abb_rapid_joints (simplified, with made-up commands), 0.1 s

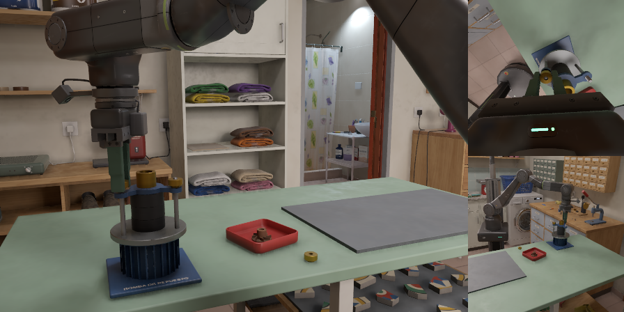R joints -59 53 38 0 89 148, 463 544 177, 0 0 -100, 100 1 0, 23. Torso joints 430. Camera -165 350 318, 99 1 -16, 1 -100 -1
MoveAbsJ [-58.9,52.9,38.3,0.1,88.8,148.2], v10, fine, tool0;
g_MoveTo 23.5;
Set_torso [430.0];

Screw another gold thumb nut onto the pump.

MoveAbsJ [-58.9,52.9,38.2,0.1,88.9,148.5], v10, fine, tool0;
g_MoveTo 37.5;
